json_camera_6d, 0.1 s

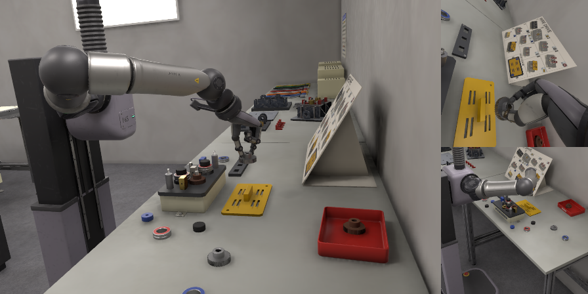R 66 11 909, 7 96 25, 85 -19 48, 8, tips 13 24 104, 13 53 105, 6 37 53, -8 36 47. Base. Camera 380, -8 -96 -25
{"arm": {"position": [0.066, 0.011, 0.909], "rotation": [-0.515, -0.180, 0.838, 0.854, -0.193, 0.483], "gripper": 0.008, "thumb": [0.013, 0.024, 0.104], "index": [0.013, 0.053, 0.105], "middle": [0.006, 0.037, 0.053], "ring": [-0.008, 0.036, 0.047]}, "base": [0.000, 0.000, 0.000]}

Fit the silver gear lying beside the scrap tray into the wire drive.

{"arm": {"position": [0.061, 0.007, 0.911], "rotation": [-0.515, -0.177, 0.839, 0.854, -0.195, 0.483], "gripper": 0.000, "thumb": [0.014, 0.034, 0.102], "index": [0.015, 0.044, 0.102], "middle": [0.006, 0.037, 0.053], "ring": [-0.008, 0.036, 0.047]}, "base": [-0.044, 0.013, -0.001]}
